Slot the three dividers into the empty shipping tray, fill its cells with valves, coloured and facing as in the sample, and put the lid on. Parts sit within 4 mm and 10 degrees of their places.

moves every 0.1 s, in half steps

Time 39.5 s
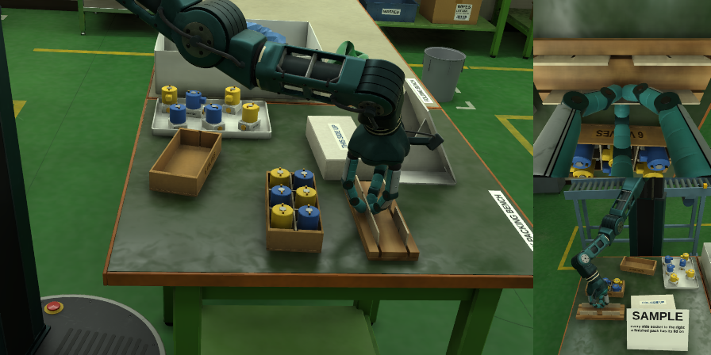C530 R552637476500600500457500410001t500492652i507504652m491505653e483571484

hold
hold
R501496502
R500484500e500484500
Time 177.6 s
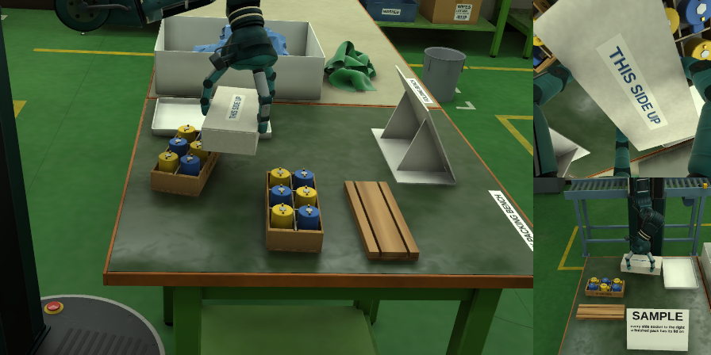C530 R497617519502600501456500590117t500437653i564537652m445532653e427570515

R457502486500506500500t501506500i476487502m516499500
R457500486501504502500t501506500i476487502m516499500
R459500485501504502500t501506500i476487502m516500500
R464500485498504501500t501506500i476487502m516500500
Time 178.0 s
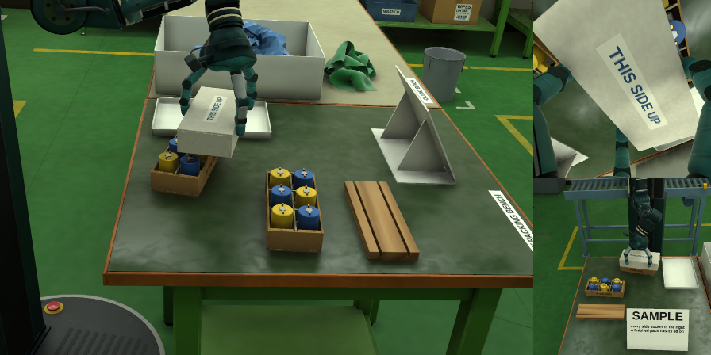C530 R488617515502600501460500592117t500437653i564537652m445532653e418571512

R469500487498504501500t501506501i476487502m516500501
R470500489500504500500t501506501i476487502m516500501
R471500490500504500500t501506501i476487502m516500501
R476500494t501506500i476487502m516500500
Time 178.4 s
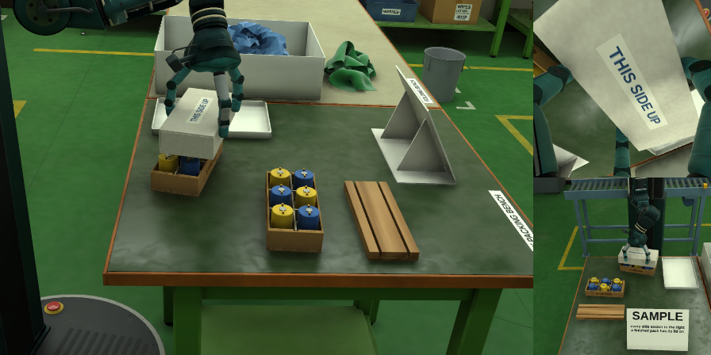C530 R481617513502600501462500593118t500436653i564537652m445532653e412571510

R481500495500502500500t501506500i476487502m516500500
R483502496t501506500i476487502m516500500
R486504496t501506500i476487502m515500500
R490504498500502500500t501506500i476487502m515500500
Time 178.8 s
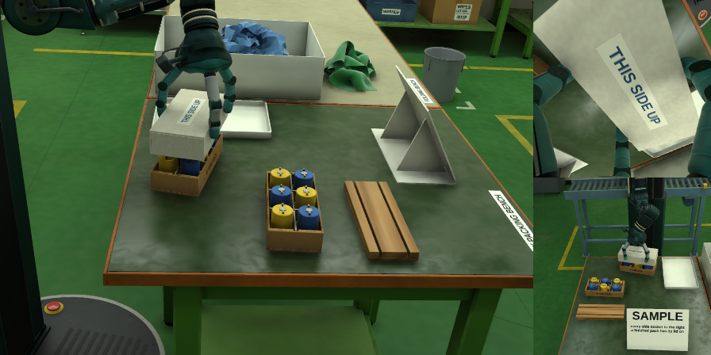C530 R478618512502600501463500593117t500436653i564537652m445532653e408571509

R493506498t501506500i476487502m515500500
R495508497t501506500i476487502m515500500
R497512497t501506500i476487502m515500500
R500512500t501506501i476487502m515500501
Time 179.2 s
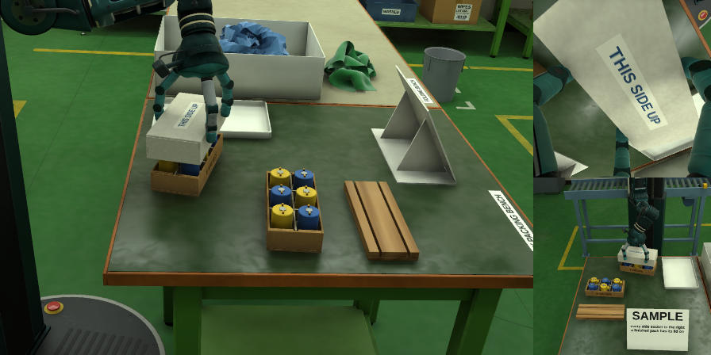C530 R477620512502600501464500593117t500437653i564537652m445532653e407571509

R500512500t501506501i476487502m515500501
R500514500t501506501i476487502m515500501
R500514500t501506500i476487502m515500500
R498512501t501506500i476487502m515500500
